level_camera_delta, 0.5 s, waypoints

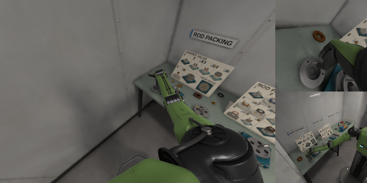R 199 636 663, 0 100 0, 41 0 91, 24, tips 15 27 125, 21 66 125, 4 66 125, -12 67 122. Base. Head -26 49. Camera 685, 0 75 66, 100 0 0

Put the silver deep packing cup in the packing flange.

R484500477500501500572t500460498i500541498m500543498r500541499 B500500500
